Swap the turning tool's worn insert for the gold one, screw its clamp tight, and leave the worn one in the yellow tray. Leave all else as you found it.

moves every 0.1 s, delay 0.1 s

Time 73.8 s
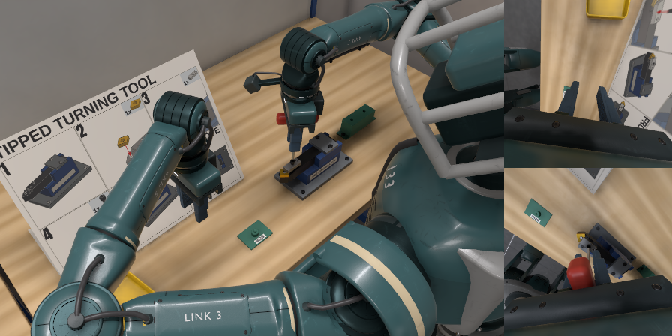C547 R522663416500600500490500599017e580619463 L477661374500600500432500573032e457618302

R500506501
hold
hold
R500502501500523500500
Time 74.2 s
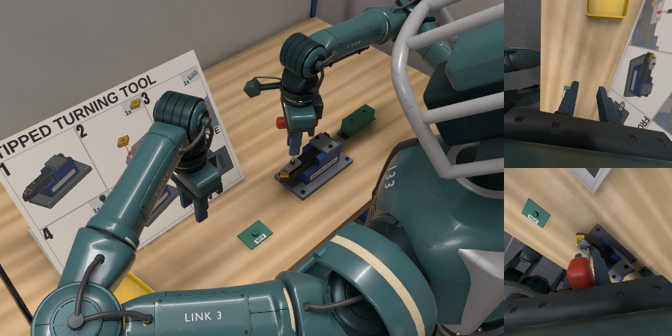C547 R522665416500600500490500599017e580620464 L477661374500600500432500573032e457618302

R500502501500546500500
R500502502500554500500
R500502502500555499500e502491499
R501502502500555499500
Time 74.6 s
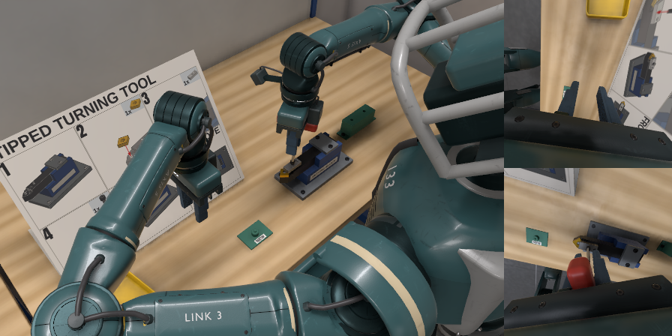C547 R522665416500600500542501591017e581619464 L477661374500600500432500573032e457618302

R501502501501555500500
R501502501501555500500
R501503501500555499500
R501503501500555499500e502490498
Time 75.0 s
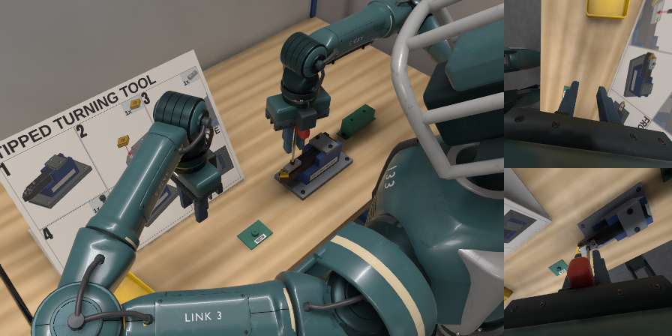C547 R523665417500600499598500520017e582614463 L477661374500600500432500573032e457618302

R502502501501555500500
R501502500501555500500
R501502500500555499500
R501503500500555499500
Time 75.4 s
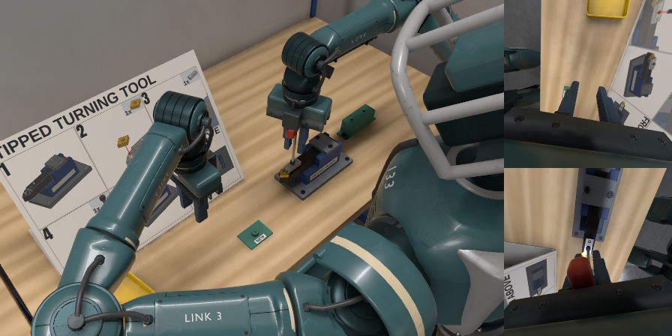C547 R523665417500600499581500442017e583610462 L477661374500600500432500573032e457618302

R501503500501555500500e501487496
R500503500501555500500
R500503500500554499500
R500503500500555499500
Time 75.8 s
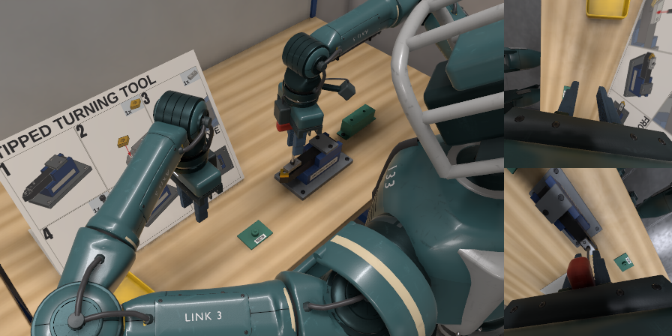C547 R523665416499600500522500403017e584606461 L477661374500600500432500573032e457618302

R500503500500555500500e501486494
R500503500501555500500
R499503500501555499500
R499503500500555499500
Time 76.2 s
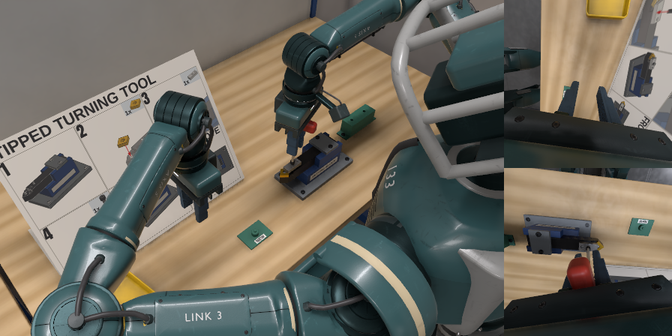C547 R523665416499600499443499418017e585600459 L477661374500600500432500573032e457618302

R499503500500555500500
R499503500501554500500
R499503501501555499500e500484490
R499503501500555499500
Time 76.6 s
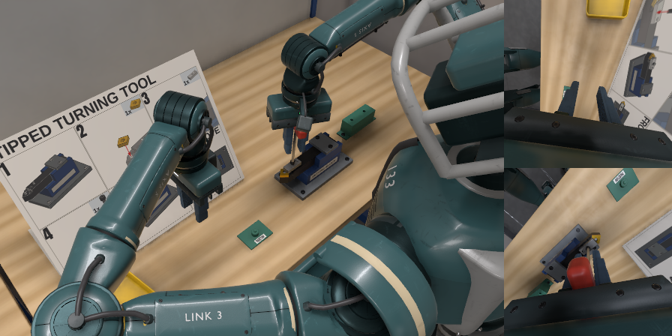C547 R523665416500600500400500496017e585593455 L477661374500600500432500573032e457618302

R499502501500551500500
R500499501501529500500
R500496501501503500500
R500495500500476500500
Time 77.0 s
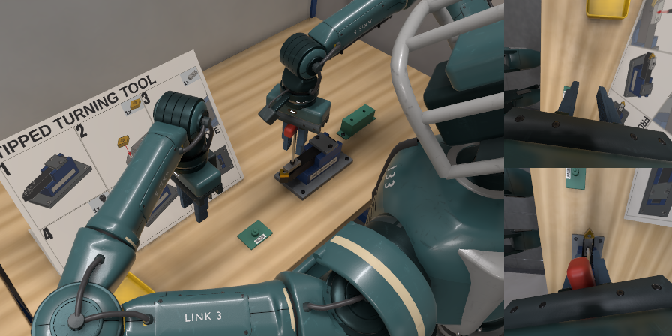C547 R523665416500600500413500549017e585590453 L477661374500600500432500573032e457618302

R501497500500456500500
R501500500500448500500
R501500500500447500500
R501500500500447500500e500512507
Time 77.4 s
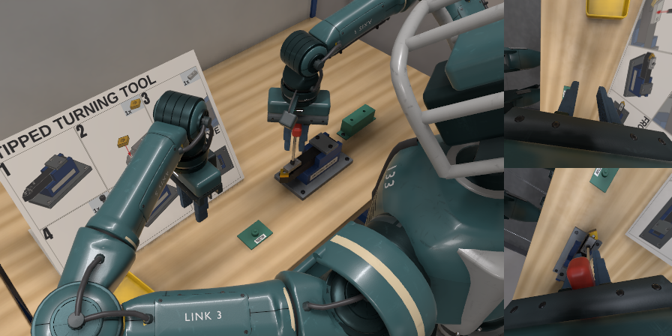C547 R523664416500600500400500497017e585594456 L477661374500600500432500573032e457618302

R501500501500447500500
R501500501500446501500
R501500500500447501500
R500500500500447500500
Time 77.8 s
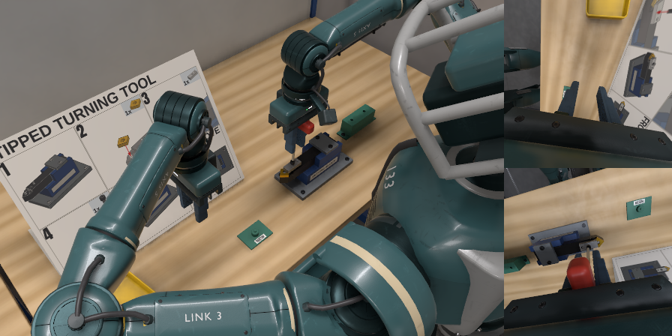C547 R523664416500600500442499419017e585602460 L477661374500600500432500573032e457618302

R500500501500446500500e498510504
R500501501500446500500
R500501500500447500500
R499501500500447500500
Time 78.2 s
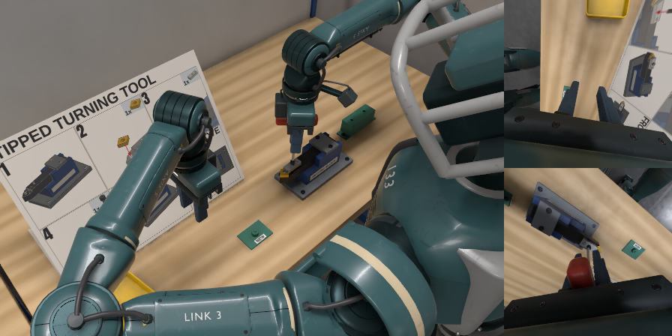C547 R523664416500600500509500400017e584605461 L477661374500600500432500573032e457618302

R499500501500447500500
R500500501500447500500
R500500500500446500500e499508502
R499500500500446500500
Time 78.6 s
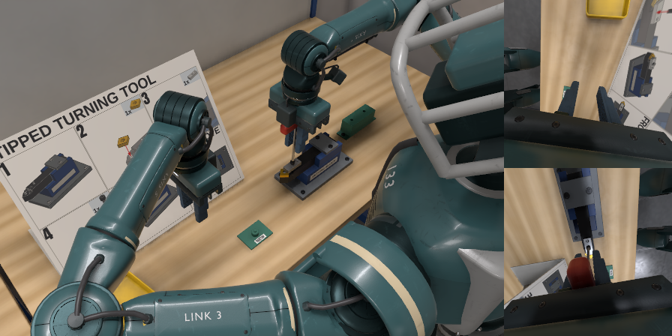C547 R523664417500600500578500438017e583611463 L477661374500600500432500573032e457618302

R499500500500447500500
R499499500500447500500
R499500500500446500500e498507501
R499500500500446500500
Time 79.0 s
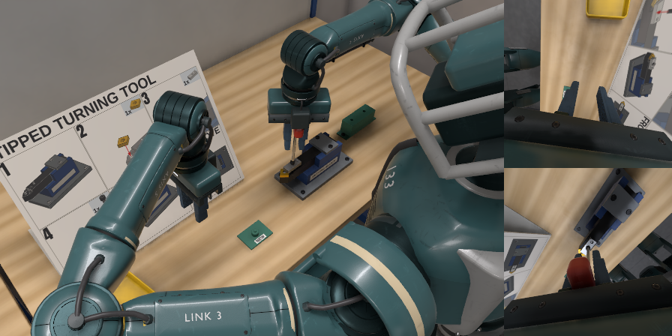C547 R523664417500600500597500524017e581615463 L477661374500600500432500573032e457618302

R499500499500447500500
R499500499500447500500
R500500500500446500500
R500500499500446500500e498505500
